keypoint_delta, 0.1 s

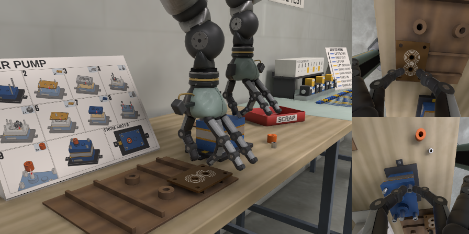R 181 173 882, -1 100 -1, 69 0 -72, 9, tips 0 -16 145, 23 104 128, 0 11 144, -23 103 128. L 54 220 629, -1 100 0, -74 0 67, 23, tips 0 21 145, 23 -103 129, 0 -20 146, -23 -103 129. Base. Camera 287, 0 21 98, 100 1 0

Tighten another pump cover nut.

R500500500514499500485499504t500509497i500500500m500494497r500500500 L500500500503500497496500503t500500500i500500500m500500500r500499500 B500500500
